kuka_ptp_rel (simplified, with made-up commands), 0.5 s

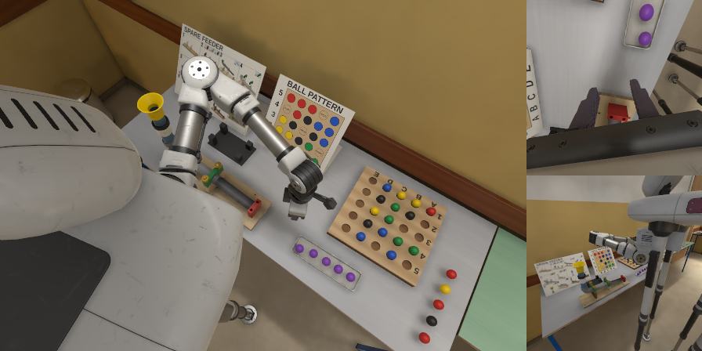R joints -19 104 95 137 83 77 -37, 454 -244 928, -1 1 -100, -98 -19 0, 46. Torso joints 668. Base. Camera 129 -273 1770, 42 18 -89, 37 -93 -1

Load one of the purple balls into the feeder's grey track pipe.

PTP_REL {A1 5.44, A2 -5.61, A3 12.13, A4 -3.21, A5 11.76, A6 -4.46, A7 -1.80}
